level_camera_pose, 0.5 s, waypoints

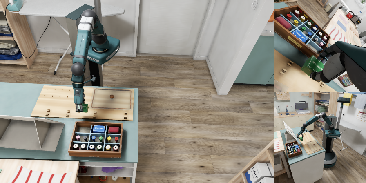R -281 1008 795, 1 99 11, -8 11 -99, 37, tips 15 20 124, 21 71 125, 4 72 125. Base. Camera 1133, 4 73 68, 100 -6 0
R430752449501599511492511401037t500500500i500500500m500500500 B500500500

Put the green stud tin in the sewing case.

R434754422501598520496520402022t501512498i500492499m500496499
